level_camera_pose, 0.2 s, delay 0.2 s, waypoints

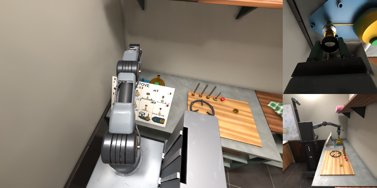R -45 648 744, 0 100 0, 99 0 -13, 46. Base. Head -75 52. Camera 836, 0 79 61, 100 0 0
R489662436500600500599500487046 B500500500 E500500

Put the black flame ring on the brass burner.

R488663436500600500599500487043 E505501
